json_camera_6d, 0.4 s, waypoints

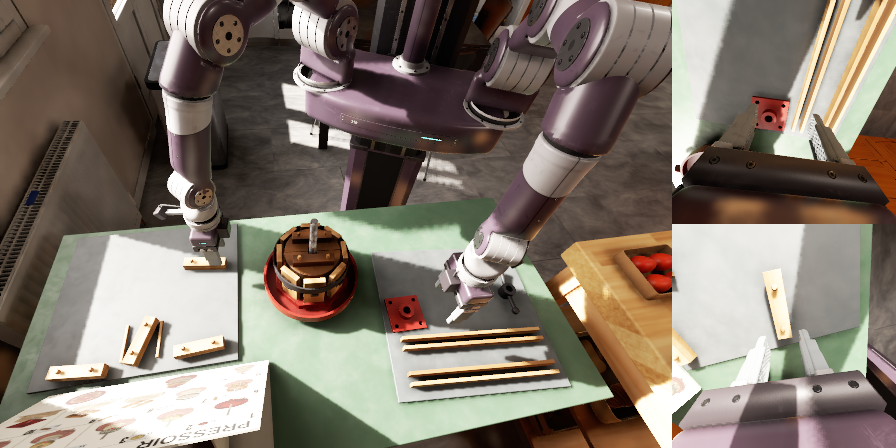R -287 67 782, -9 60 79, -7 -80 60, 42. L 240 163 693, -9 60 80, 12 80 -59, 70. Base. Camera 760, 9 -60 -80
{"right": {"position": [-0.287, 0.067, 0.782], "rotation": [-0.994, 0.005, -0.113, -0.073, -0.798, 0.598], "gripper": 0.042}, "left": {"position": [0.240, 0.163, 0.693], "rotation": [0.989, -0.044, 0.140, 0.119, 0.799, -0.590], "gripper": 0.070}, "base": [0.000, 0.000, 0.000]}

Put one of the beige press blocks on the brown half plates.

{"right": {"position": [-0.292, 0.094, 0.817], "rotation": [-0.993, 0.006, -0.115, -0.074, -0.798, 0.598], "gripper": 0.042}, "left": {"position": [0.240, 0.163, 0.693], "rotation": [0.989, -0.046, 0.139, 0.120, 0.799, -0.589], "gripper": 0.070}, "base": [0.000, 0.000, 0.000]}
